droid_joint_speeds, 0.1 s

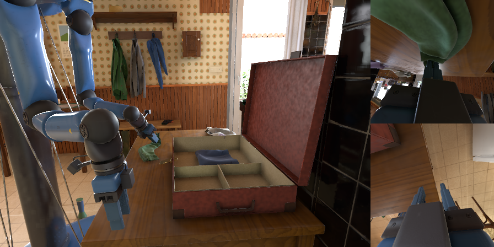R joints 41 3 96 3 -95 -37, 382 -461 59, 9 -1 -100, -5 -100 0, 40. L joints -33 -11 96 -41 -83 -90, 406 178 35, 40 52 -76, -79 61 0, 5. Torso joints 706. Base. Camera 518 -887 388, 5 97 -24, 100 -6 -2

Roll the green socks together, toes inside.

[0.00, 0.00, 0.00, 0.00, 0.00, 0.00, 0.57, -0.38, 0.05, -0.35, -0.54, -0.12, 0.54, 0.97, 0.000, 0.000, 0.000, 0.00]
